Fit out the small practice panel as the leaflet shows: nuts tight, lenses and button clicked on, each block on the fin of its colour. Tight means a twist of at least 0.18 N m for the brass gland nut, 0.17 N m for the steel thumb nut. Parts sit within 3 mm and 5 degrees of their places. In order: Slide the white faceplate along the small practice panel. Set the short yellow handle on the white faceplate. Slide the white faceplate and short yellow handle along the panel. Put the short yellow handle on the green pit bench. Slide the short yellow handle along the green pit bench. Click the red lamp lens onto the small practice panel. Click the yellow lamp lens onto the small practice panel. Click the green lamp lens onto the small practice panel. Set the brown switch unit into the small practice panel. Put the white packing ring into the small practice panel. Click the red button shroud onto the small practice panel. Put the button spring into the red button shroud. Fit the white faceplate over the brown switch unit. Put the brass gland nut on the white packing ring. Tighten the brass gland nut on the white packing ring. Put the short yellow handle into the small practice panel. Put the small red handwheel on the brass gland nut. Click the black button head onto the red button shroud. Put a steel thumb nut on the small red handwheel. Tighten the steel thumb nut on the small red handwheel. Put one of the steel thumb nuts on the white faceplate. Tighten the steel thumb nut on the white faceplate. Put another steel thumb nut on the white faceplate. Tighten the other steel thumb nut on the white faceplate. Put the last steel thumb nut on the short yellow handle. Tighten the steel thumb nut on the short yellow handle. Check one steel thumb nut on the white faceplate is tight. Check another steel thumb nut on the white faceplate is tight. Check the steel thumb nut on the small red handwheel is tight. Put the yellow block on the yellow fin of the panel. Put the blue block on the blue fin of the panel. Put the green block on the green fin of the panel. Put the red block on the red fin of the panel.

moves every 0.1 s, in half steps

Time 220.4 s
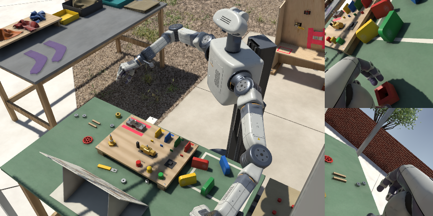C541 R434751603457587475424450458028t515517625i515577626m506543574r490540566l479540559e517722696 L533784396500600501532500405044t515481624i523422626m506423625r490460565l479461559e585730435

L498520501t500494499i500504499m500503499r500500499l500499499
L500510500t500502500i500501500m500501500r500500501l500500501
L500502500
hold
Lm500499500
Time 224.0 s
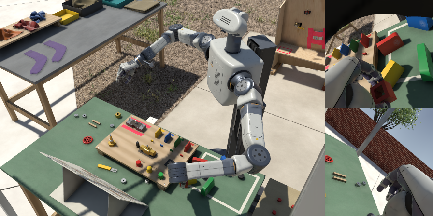C541 R434751603457587476424450458028t515517625i515577626m506543574r490540566l479540559e517722696 L514769441500600500479500402030t515476624i523431626m507431625r490458556l478459551e584730435

L455492602501536502500e443500508
L453492603501536502500e437496510
L455496602501536502500e431492512
L459500594502534499500e432486514
L464506582502530499500e438494517
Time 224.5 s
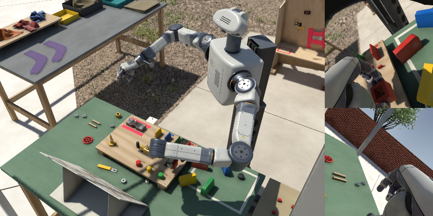C541 R434751603457587476424450458028t515517625i515577626m506543574r490540566l479540559e517722696 L503768466500600500451500413030t515476624i523431626m507431625r490458556l478459551e568728437

L475514557500520500500e456504515
L487520532501510502500e480510510
L497516512501504502500
hold
hold
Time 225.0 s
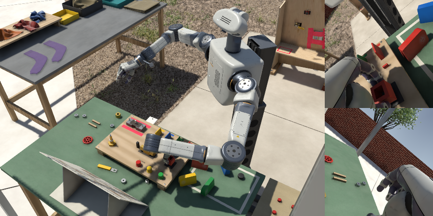C541 R434751603457587476424450458028t515517625i515577626m506543574r490540566l479540559e517722696 L501771472499600501444500417030t515476624i523431626m507431625r490458556l478459551e562729440

hold
L501500502500500497500t502486497i500508498m499506498r500499499l500499500
L502500503501500494500t502482496i499510498m499508498
L502502503t502481495
L500504500
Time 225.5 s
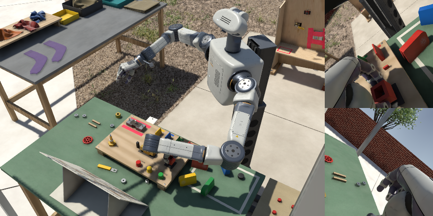C541 R434751603457587476424450458028t515517625i515577626m506543574r490540566l479540559e517722696 L501772473502600501444502417029t516475624i524431626m506431625r490457556l478458551e562730440

L500510500i499510497m500509497
L500512500
L500514500
L500514500
L500514500
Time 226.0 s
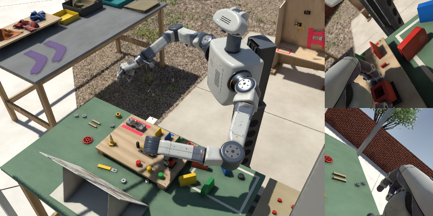C541 R434751603457587476424450458028t515517625i515577626m506543574r490540566l479540559e517722696 L501775473502600501444502417029t516475624i524432625m506431625r490457556l478458551e562731440

L500514500
L500512500
L501516502
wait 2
L500508500
L500504500
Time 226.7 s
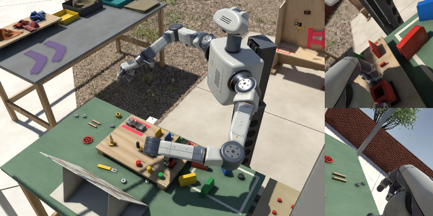C541 R434751603457587475424450458028t515517625i515577626m506543574r490540566l479540559e517722696 L501775473501600501444502417029t516476624i524432625m506432624r490457556l478458551e562731440

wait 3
Lt501490498i499504499m500504499
Lt500499500i500500501m500501500
L501504502t500502500i500498500m500498500
Lt500504500i500496500m500496500
Lt500506500i500493499m500493500r500501502l500501501
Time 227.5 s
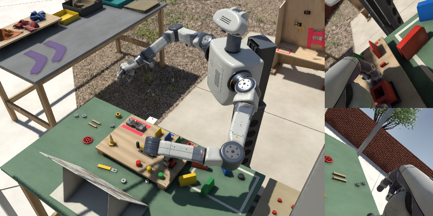C541 R434751603457587475424450458028t515517625i515577626m506543574r490540566l479540559e517722696 L501776473502600501444502417034t515479624i524430625m507430625r490457556l478458551e562731440

Lt500505500i500494500r500503503l501502505
Lt500503500r500502506l500501503
Lt499500500r500501504l501502504
L500492500t500499500l501502503
L500478500r500500502l501501503
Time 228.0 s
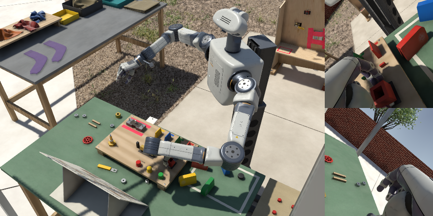C541 R434751603457587476424450458028t515517625i515577626m506543574r490540566l479540559e517722696 L501776473502600501444502417044t515483624i524424625m507424625r490460562l479461557e562731440

L500466500r500500502e496482495
L500464500r500500502l500500502e497470492
L499472498r500500502e498474494
Lr500500502e498484497
L500496500r500500502
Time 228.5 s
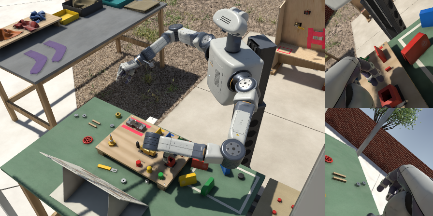C541 R434751603457587475424450458028t515517625i515577626m506543574r490540566l479540559e517722696 L501769473502600501444502417043t515482624i524424625m507424625r490460565l478461559e561726439

hold
hold
Li500499500
Lt500503501i499495501m499504498
Lt500512502i497486502m498519488
Lt500522500i495477500m499527472
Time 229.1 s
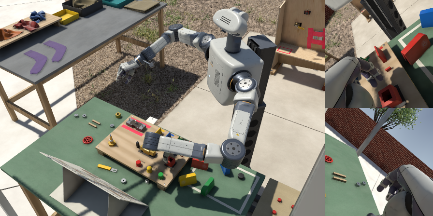C541 R434751603457587476424450458028t515517625i515577626m506543574r490540566l479540559e517722696 L501768473502600501444502417047t515487625i523418627m505431621r490460566l478461559e562726439

Lt500524498i494477497m500526459
Lt500518497i494485496m502513465
Lm501504483
Lm500501494
Lm500500496
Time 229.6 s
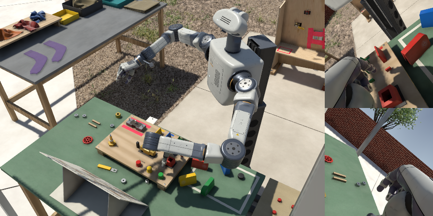C541 R434751603457587476424450458028t515517624i515577626m506543574r490540566l479540559e517722696 L501769473502600501444502417071t515512623i515394623m506457578r490460566l478461559e562726439

hold
hold
L496486498499494498500t500484501i500519502
L490472493496486495500t500489501
L475466484494466489500t500487500i500516501
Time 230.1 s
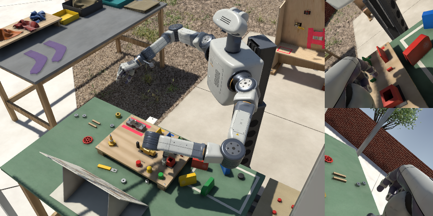C541 R434751603457587476424450458028t515517625i515577626m506543574r490540566l479540559e517722696 L501766472503600500448502415053t515501625i515409625m506456574r490460566l478461559e561725439

L462472476494448485500t500489500i500512500
L453484468493436480500t500487500i500512500
L449492463494432479500t500486500i500512500
L448500462496432478500t500488500i500512500
L449502463499432478500t500490500i500505500
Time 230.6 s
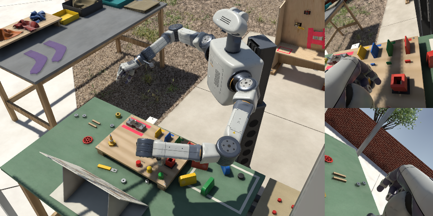C541 R434751603457587476424450458028t515517625i515577626m506543574r490540566l479540559e517722696 L490762465520598502497502400026t515483624i515427625m506457574r490460566l478461559e556724441

L451506462500432477500t500491500i500505500
L453506461501432479500t500501500i500504500e480494507
L451512459505432481500t500495499i501511498m500500498r500500498l501499499e485494506
L451516462508434481500t500499500i500502500m500500501r500499500l501500500
L453528461511432482500t501490498i501506498m500500499r500500499l500500499
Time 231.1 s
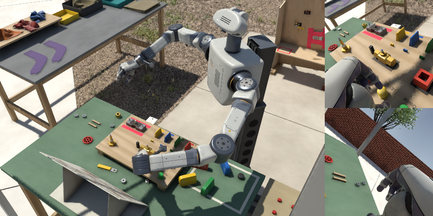C541 R434751603457587476424450458028t515517625i515577626m506543574r490540566l479540559e517722696 L478764456532592521553501415014t515475624i516437625m506457573r490460565l479461559e551723444

L455538464512436483500t500498501i499496501m500500501r500500501l500500501
L466558468510446487500t500496499i500503499l500499500
L477570480508460491500t499502501i499496501l500500501
L489562488505478496500
L495544496
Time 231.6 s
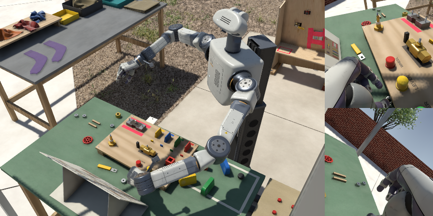C541 R434751603457587476424450458028t515517625i515577626m506543574r490540566l479540559e517722696 L471777450529586542582499443012t515473624i515435625m506457574r490460566l478461560e548729447

L497522500498498501500
hold
hold
hold
L503510500
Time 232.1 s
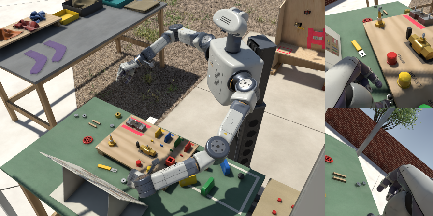C541 R434751603457587475424450458028t515517625i515577626m506543574r490540566l479540559e517722696 L470780450529586541583499444013t515473625i515434625m506457574r490460566l478461560e548730447

L505520504501500502500
L508532507
L507534510
L508528511
L508520511
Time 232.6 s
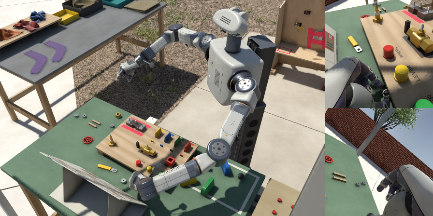C541 R434751603457587476424450458028t515517625i515577626m506543574r490540566l479540559e517722696 L472786452528586542583500444013t515473625i515434625m506457574r490460566l478461560e550734447

L508512507e512500493
L506508505
L501502502498500501500
hold
hold
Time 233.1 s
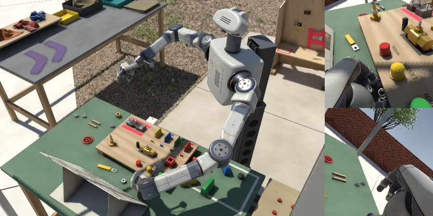C541 R434751603457587476424450458028t515517625i515577626m506543574r490540566l479540559e517722696 L473788453528587541583500444013t515473625i515434625m506457574r490460566l478461560e552734446

hold
Lt500494500i500505500
L498500501
Lt500494500i500505500
Lt500495500i500505500
Lt500495500i501505500
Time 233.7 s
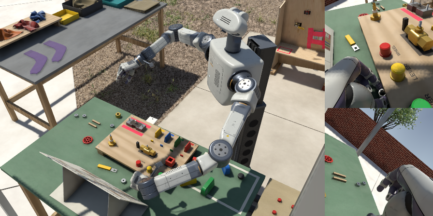C541 R434751603457587476424450458028t515517625i515577626m506543574r490540566l479540559e517722696 L473788453528587541583500444004t515467625i515439626m506457574r490460566l478461560e552734446

Lt500499499i500502499
L499498498t501495498i501505498m500500498r500500499l501500499
L496494495t501494498m500500497r500500497l501500497
L493488490t501493498i501505498m500500497
L492484489m500500497r500500497l500500497
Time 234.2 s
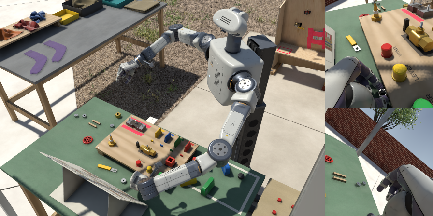C541 R434751603457587476424450458028t515517625i515577626m506543574r490540566l479540559e517722696 L472787452528587541583500444003t515466624i516440625m506456572r490460564l479461557e551733446

L492476489m500500497r500500497l500500498
L493466490m500500497l500499498
L498456494
L500450497t500495499i501506499m500500497r500499498l500499499
L502464499
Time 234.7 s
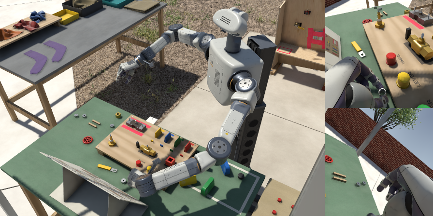C541 R434751603457587475424450458028t515517625i515577626m506543574r490540566l479540559e517722696 L471778450528587541583500444003t515466624i516440625m507456568r490460560l479460555e550730446

hold
hold
hold
L505482504
L516464511
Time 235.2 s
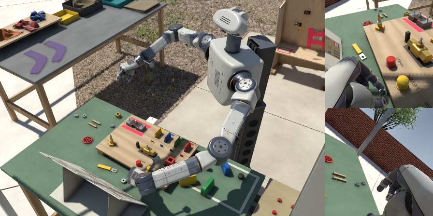C541 R434751603457587476424450458028t515517625i515577626m506543574r490540566l479540559e517722696 L471775451528587541583500444003t515466624i516440625m507456566r490459559l478460554e551729445

L541450527
L568452546e598484453
L592460561502500499500e618482453
L602472568e618476460
L598486566
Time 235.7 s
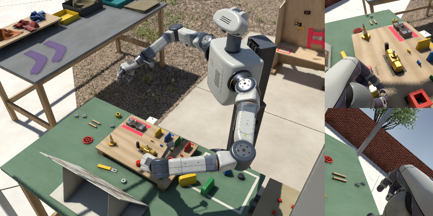C541 R434751603457587475424450458028t515517625i515577626m506543574r490540566l479540559e517722696 L487765462528587541583500444003t515466624i516440625m507456566r490459559l478460554e573725435

L587496562
L558510544
L531520524
L509518508
hold
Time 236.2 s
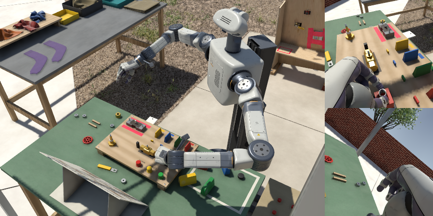C541 R434751603457587475424450458028t515517625i515577626m506543574r490540566l479540559e517722696 L501767471528587541583500444003t515466624i516440625m507456566r490459559l478460554e587722433

L500502500502502499500
hold
hold
Lt501494498r500499499l500500499
L499502498498498501500
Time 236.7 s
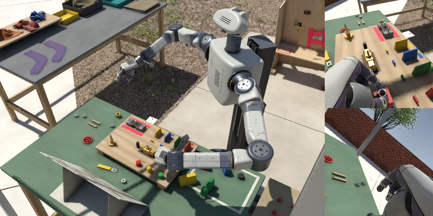C541 R434751603457587476424450458028t515517625i515577626m506543574r490540566l479540559e517722696 L501767471529586542582500443003t515466624i516440625m507456566r490459559l478460554e586722433

L498504501
L498508501498498501500
L498512501
L500514500
L500512500
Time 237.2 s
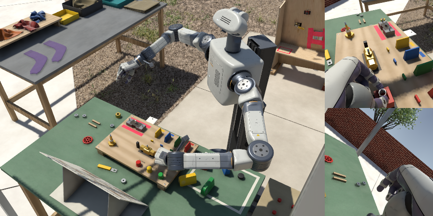C541 R434751603457587475424450458028t515517625i515577626m506543574r490540566l479540559e517722696 L500769471528587541583500444003t515466624i516440625m507456566r490458559l478460553e587723433

L500508500
L500504500
hold
hold
Lt500497499i500503499
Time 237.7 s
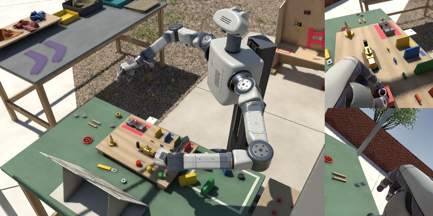C541 R434751603457587475424450458028t515517625i515577626m506543574r490540566l479540559e517722696 L500770471528587541583500444003t516466624i516440625m507456566r490458559l478460553e587723433

Lt499500500i500501500
Lt500502500i500498500
Lt500504500i500496500
Lt500507500i500493500m500500502r500500502l500500502
Lt499508501i499493500m500499503r500500503l500500503
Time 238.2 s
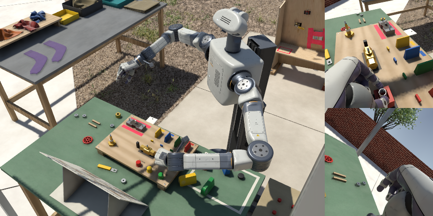C541 R434751603457587475424450458028t515517625i515577626m506543574r490540566l479540559e517722696 L500770471528587541583500444007t516468624i516437625m507456566r490458559l478460554e587723433

Lt499508501m500499504r500500504l500500503
Lt498504501i499499500m500499504
L500490500t499500500m500500502l500500502
L500474500t500498500m500500502r499500502
L500452500i500501500m500500502
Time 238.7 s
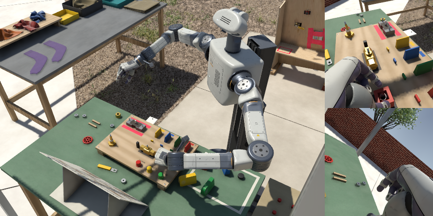C541 R434751603457587476424450458028t515517624i515577626m506543574r490540566l479540559e517722696 L500768471528587541583500444016t515474625i515432626m507456571r490458563l478460558e587722433

L500432500l501500501
L501430502r500501501
L500448503m499501501
L498470501l500501501
Lm500501501r500501501
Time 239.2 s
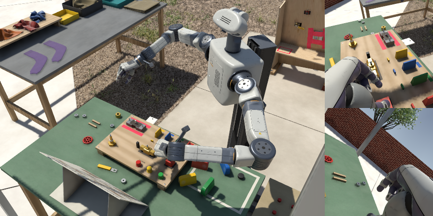C541 R434751603457587475424450458028t515517624i515577626m506543574r490540566l479540559e517722696 L500755471528587541583500444014t515474625i515433626m506456573r490459565l479460559e587719432

L500496500
hold
L500500500l501500500
L500500500
R500492500e500486500 L500492500e500486500
R500478500e500472500 L500478500e500472500
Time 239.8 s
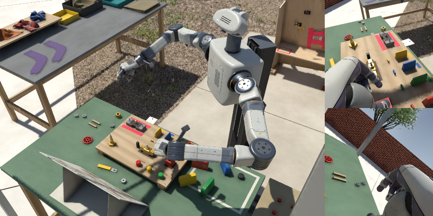C541 R434751603457587476424450458028t515517625i515577626m506543574r490540566l479540559e517721696 L500754471528587541583500444014t515474625i515433626m507457574r490460566l479461559e587719432

R500460500e500456500 L500460500e500458500
R501448502e500448500 L500450500e500450500
R500438500e498442501 L500440500e499444498
R500442500e498450501 L500442500e499450498
R500456500e500460500 L500454500e500460500
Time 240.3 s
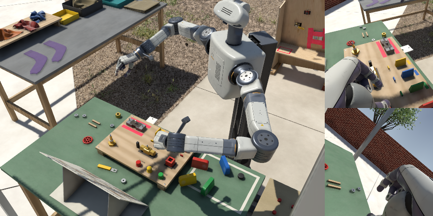C541 R434738603457587475424450458028t515517625i515577626m506543574r490540566l479540559e516709696 L500741471528587541583500444014t515474625i515433626m507457574r490460566l479461559e587707432

R500458500e500460500 L500458500e500460500
R500460500e500458500 L500460500e500458500
R500458500e500460500 L500460500e500460500
R500462500e500462500 L500462500e500462500
R500462500e500462500 L500462500e500462500
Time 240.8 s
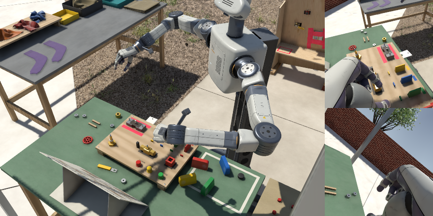C541 R434728603457587476424450458028t515517625i515577626m506543574r490540566l479540559e517699696 L500731471528587541583500444014t515474625i515433626m507457574r490460566l479461559e587697432

R500470500e500464500 L500470500e500464500
R500484500e502474499 L500484500e501472502
hold
hold
hold
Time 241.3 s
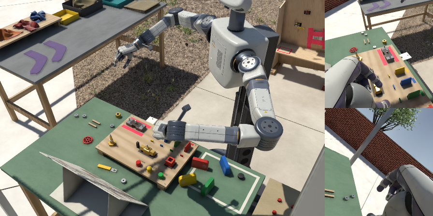C541 R434724603457587476424450458028t515517625i515577626m506543574r490540566l479540559e517694696 L500728471528587541583500444014t515474625i515433626m507457574r490460566l479461559e587692432

hold
hold
Ri500501500
Rt500494501i499507501
Rt500484501i499518500
Rt500476500i500523499
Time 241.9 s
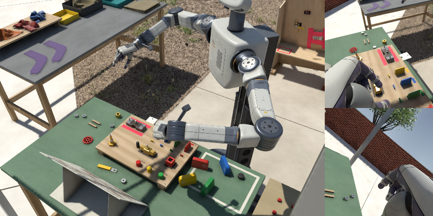C541 R434724603457587476424450458045t515506626i514590627m506544575r490540566l479540559e517694696 L500728471528587541583500444014t515474625i515433626m507457574r490460566l479461559e587692432

Rt501477497i501520497
hold
hold
hold
hold
Ri500504499
